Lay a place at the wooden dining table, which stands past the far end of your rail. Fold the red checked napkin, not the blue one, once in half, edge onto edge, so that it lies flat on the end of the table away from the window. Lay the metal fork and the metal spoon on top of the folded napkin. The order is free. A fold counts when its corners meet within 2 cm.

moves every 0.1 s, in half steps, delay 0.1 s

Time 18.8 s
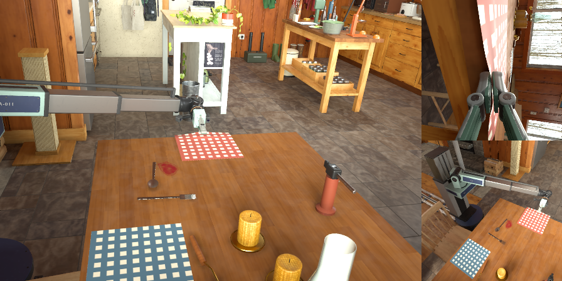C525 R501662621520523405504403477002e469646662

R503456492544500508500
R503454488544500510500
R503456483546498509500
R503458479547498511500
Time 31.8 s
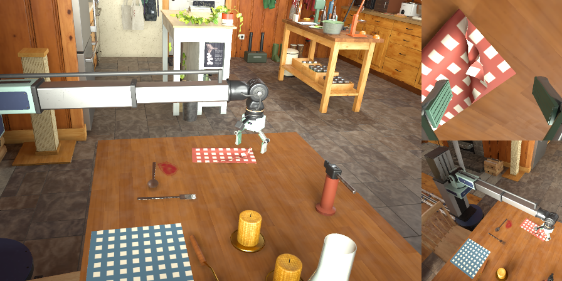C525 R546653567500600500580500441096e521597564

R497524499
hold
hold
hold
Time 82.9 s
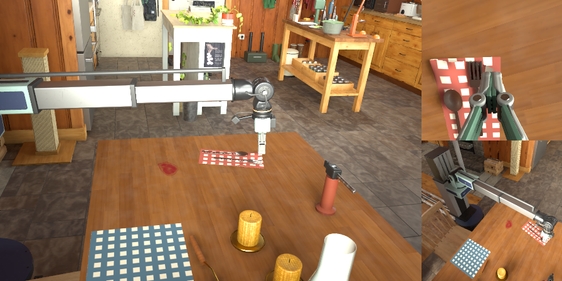C525 R554647554510600500495500400000e524592553

R494506501496468502540
R494506501496462502500
R492506502496458502500
R491508500497454504500
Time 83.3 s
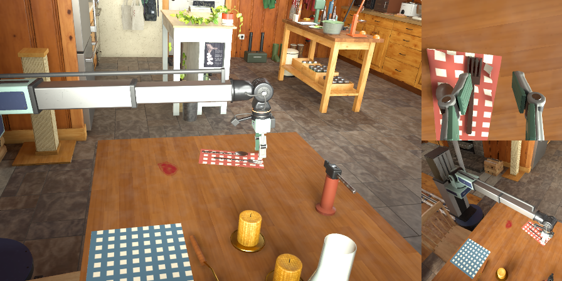C525 R553648554509600499512498401051e523593553

R491508500497454504500
R492508502497454504500
R492508502497456504500
R492508502497456504500
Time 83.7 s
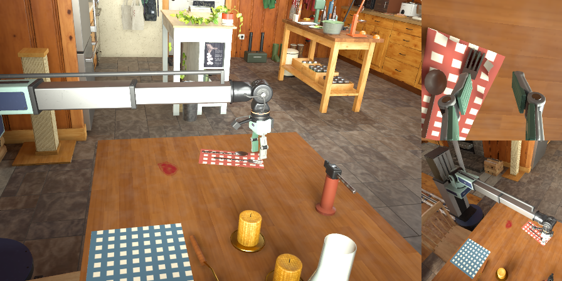C525 R552649554507600500538497408051e522594553

R491508500497456504500
R491508500497454504500
R492506502497454504500
R492508502497454504500
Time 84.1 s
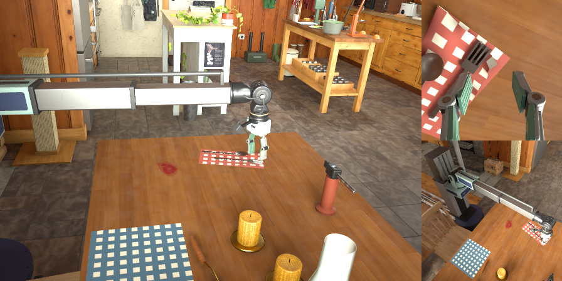C525 R550651554505600500561496421051e522595553

R492508502499456503500
R491508500499456503500
R491506500499456503500
R492506502499456503500
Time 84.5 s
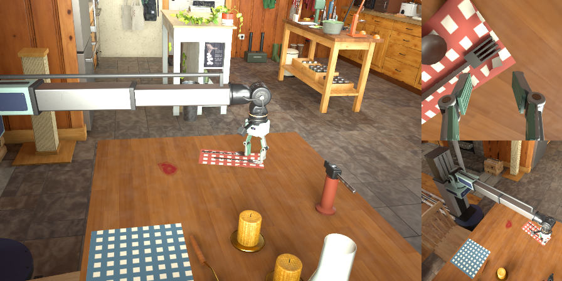C525 R548652554503600500582497443051e522597553

R492508502499456503500
R492508502499454503500
R492508502499454503500
R492506502499458503500
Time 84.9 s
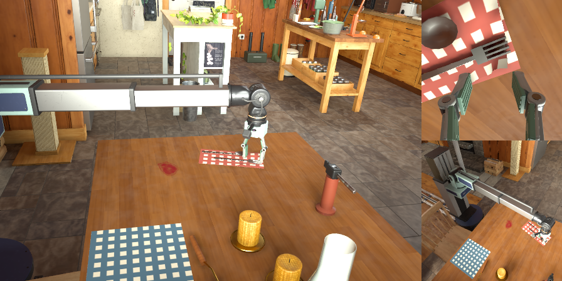C525 R547653555502600500593498463051e521597553

R492506502499462503500
R494506501499468503500
R496504500499474503500
hold
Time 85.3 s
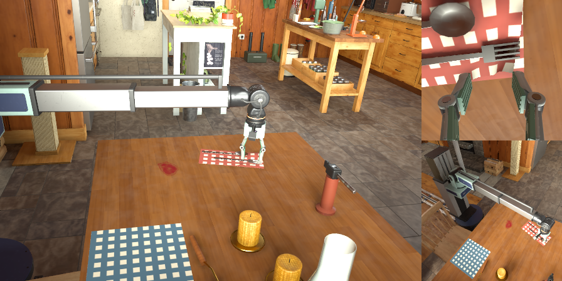C525 R546654555501600500599499486051e521598554

R500502500500494500500
R500500500
hold
hold
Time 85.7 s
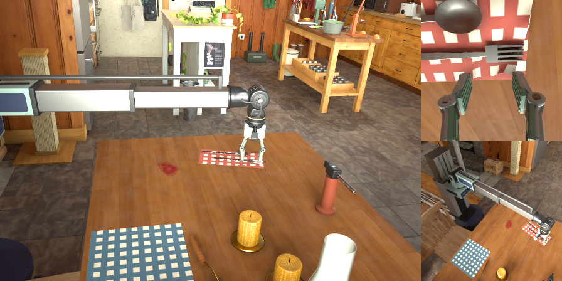C525 R546655555500600500600500492051e521599554

R504512498500500500487
R508522498
R508530498
R506530499
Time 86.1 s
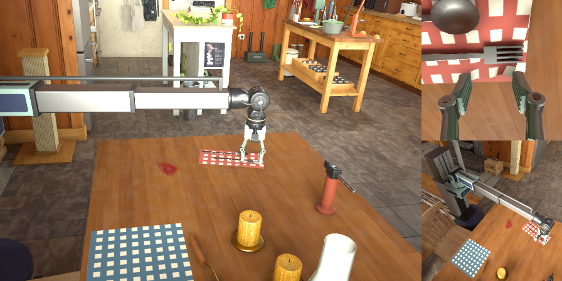C525 R546657555500600500600500492048e521600554

R502524499501500497500
R500516500
R500510500
R500512500
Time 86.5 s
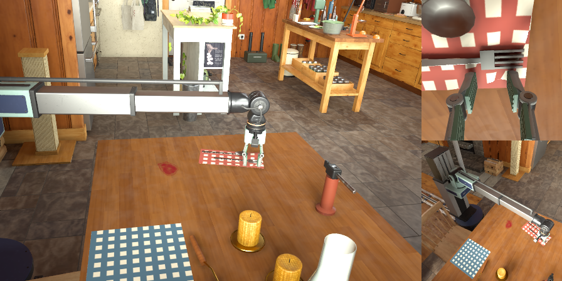C525 R547660555501600500600499492038e521604553

hold
hold
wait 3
R502512499500500500500
R500514500499500503500
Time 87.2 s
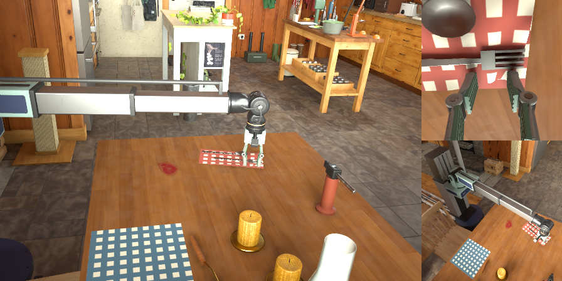C525 R547660555501600500600499492038e521604553

hold
hold
R500514500
hold
hold
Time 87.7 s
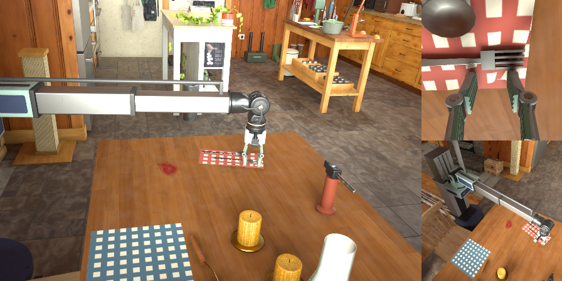C525 R547660555500600500600500492038e522604553

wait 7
R502502499500500500500
hold
hold
hold
R500500500
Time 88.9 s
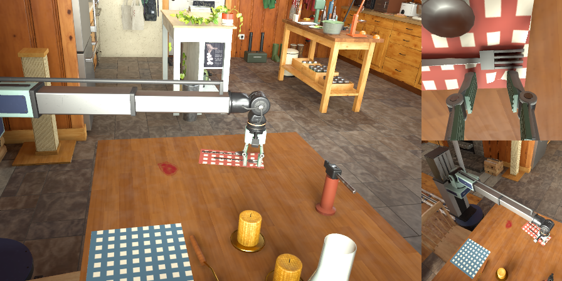C525 R547660554500600500600500492038e522603553

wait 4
R500500500500500500515
hold
hold
hold
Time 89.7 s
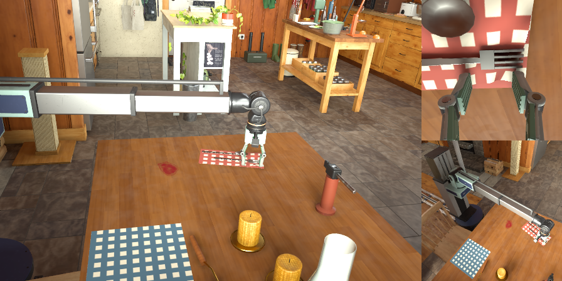C525 R547660554500600500600500492054e522603553

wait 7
R503502501
hold
hold
R500500500
hold
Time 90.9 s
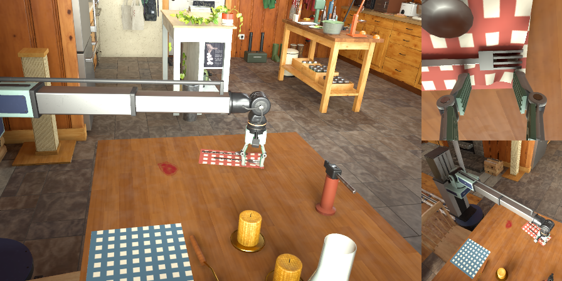C525 R547660555500600500600500492053e522604553

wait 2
R496500500
R491496500
R485494501
R483496501
R481500502
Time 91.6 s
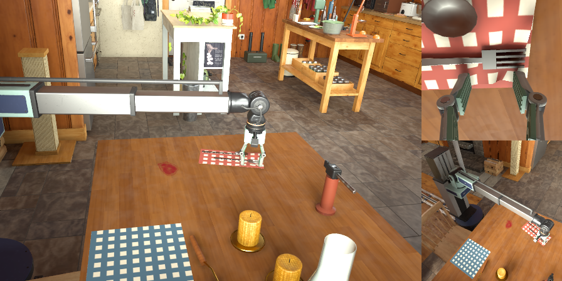C525 R546659554500600500600500492053e521603553

R486508502
R492512502
R497516499
R500516500
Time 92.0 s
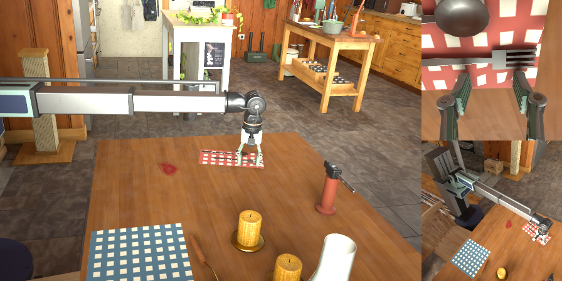C525 R543660555500600500600500492053e518604554

R500520500
R500524500
hold
hold
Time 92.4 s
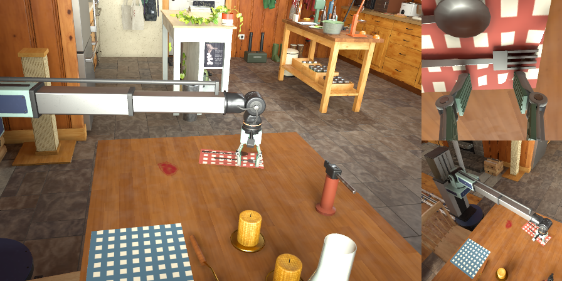C525 R543660555500600500600500492054e518604554

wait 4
R502522499
hold
hold
hold
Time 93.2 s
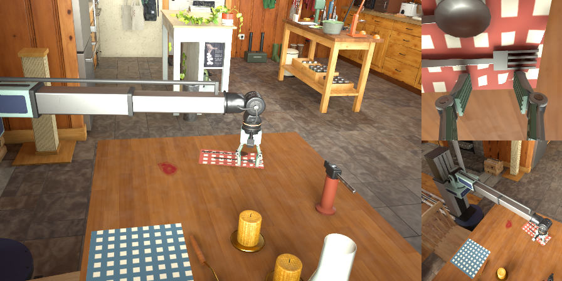C525 R543660555501600500600499492054e518604554

hold
hold
R502520499499500498500
R502518499
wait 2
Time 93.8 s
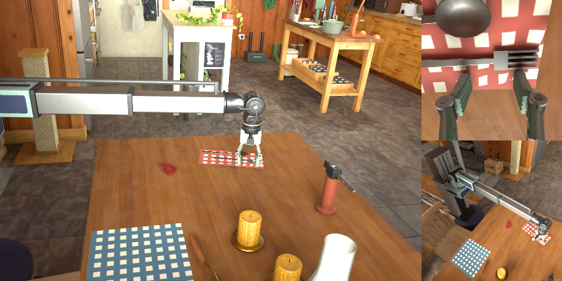C525 R543660555501600500600499492054e518604554

hold
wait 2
R502518499499498498514
R502516499
hold
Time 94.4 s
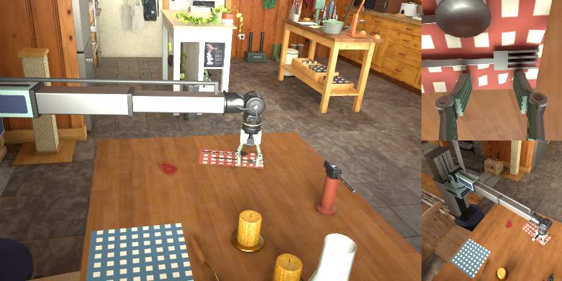C525 R543660555501600500600499492054e518604554

R502510499
R502508499
R502510499
R502512499
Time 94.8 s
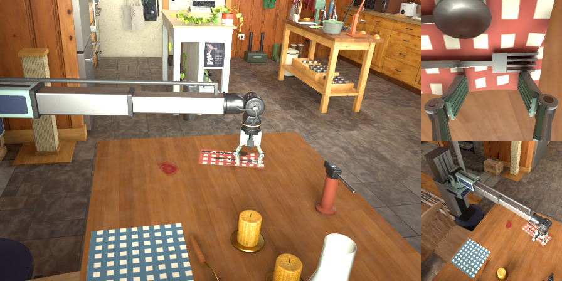C525 R543661555502600500600498493068e518605554

hold
hold
hold
R502512499500500500509
hold
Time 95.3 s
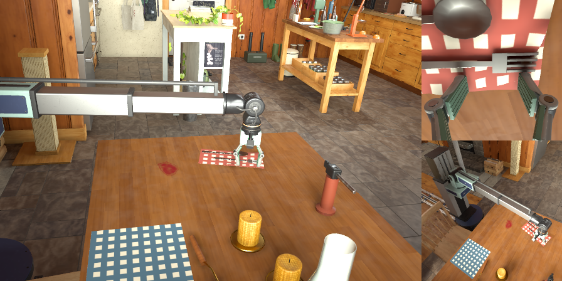C525 R543661555502600500600498493068e518605554

hold
R500508500
hold
R500510500
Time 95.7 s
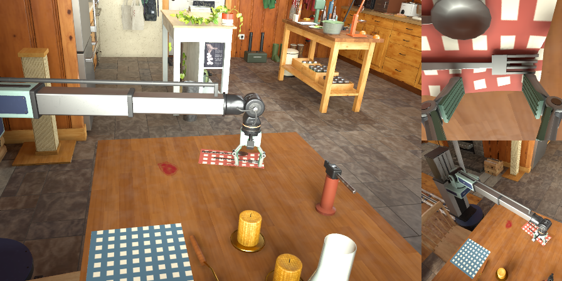C525 R543662555502600500600498493078e518606554

hold
hold
R500500500
R500498500
